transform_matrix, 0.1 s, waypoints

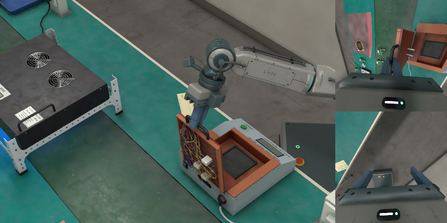R 726 -238 324, 0 0 -100, 0 -100 0, 110. L 588 650 343, 29 29 -91, -64 -65 -41, 9. Camera 488 1674 1394, 12 -71 -70, -99 -11 -6
right matrix: 1.000 0.000 -0.003 0.726 0.000 -1.000 -0.003 -0.238 -0.003 0.003 -1.000 0.324; gripper: 0.110
left matrix: 0.709 -0.641 0.293 0.588 -0.705 -0.648 0.288 0.650 0.005 -0.411 -0.912 0.343; gripper: 0.009

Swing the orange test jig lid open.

right matrix: 1.000 -0.001 -0.001 0.724 -0.001 -1.000 -0.001 -0.239 -0.001 0.001 -1.000 0.324
left matrix: 0.710 -0.644 0.285 0.603 -0.705 -0.652 0.280 0.667 0.005 -0.400 -0.917 0.342; gripper: 0.032
